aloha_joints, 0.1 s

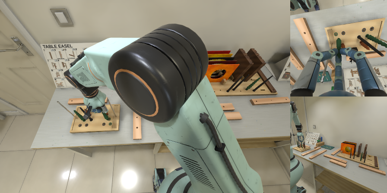R joints -54 36 90 -5 51 0, 318 446 175, -1 0 -100, 54 84 0, 6, tips 0 -10 146, 10 6 146, -10 5 146. Torso joints 302. Base. Camera 41 213 742, 54 3 -84, 5 -100 0
[-0.937, 0.623, 1.574, -0.093, 0.887, -0.004, 0.04, 0.000, -0.010, 0.146, 0.010, 0.006, 0.146, -0.010, 0.005, 0.146, 0.302, 0.000, 0.000, 0.000]

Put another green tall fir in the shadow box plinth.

[-0.922, 0.640, 1.552, -0.094, 0.886, -0.020, 0.00, 0.000, 0.005, 0.138, -0.010, -0.003, 0.133, 0.009, -0.006, 0.133, 0.302, 0.000, 0.000, 0.000]
